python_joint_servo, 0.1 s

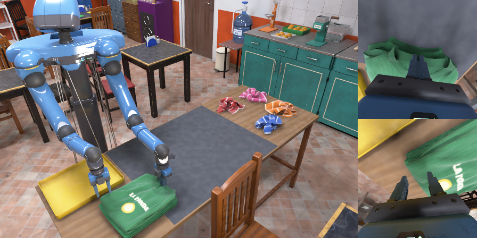R joints -25 42 63 -3 -96 18, 652 35 929, 17 2 -99, -12 99 0, 50. L joints 14 38 60 3 -97 -80, 637 348 860, 2 -5 -100, 91 41 -1, 4. Torso joints 679. Base. Camera 1661 134 1981, -79 25 -56, 32 95 -3
right.servo_j([-0.433, 0.741, 1.100, -0.053, -1.677, 0.306])
right.gripper.move(0.050)
left.servo_j([0.253, 0.661, 1.039, 0.051, -1.695, -1.393])
left.gripper.move(0.004)
torso.move(0.679)
base.move(0.000, 0.000, 0.000)

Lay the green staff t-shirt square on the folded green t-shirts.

right.servo_j([-0.433, 0.742, 1.099, -0.053, -1.677, 0.306])
left.servo_j([0.253, 0.662, 1.035, 0.050, -1.693, -1.393])
left.gripper.move(0.012)
